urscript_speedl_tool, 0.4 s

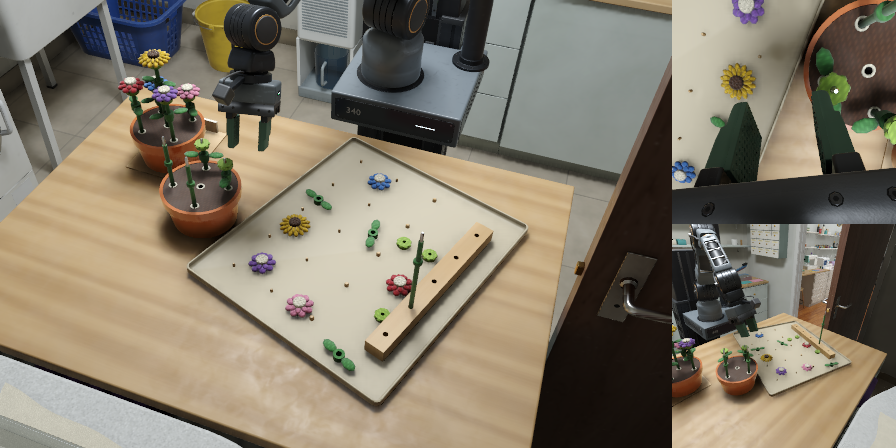R -137 719 905, -7 91 -41, -99 0 15, 41. Base. Camera 898, 1 71 70, 100 -2 0

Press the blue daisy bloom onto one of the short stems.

speedl(in_tool([-0.085, -0.156, -0.001, 0.29, 0.32, -0.52]), a=5)
rq_move(106)
set_base([0.000, 0.000, 0.000])
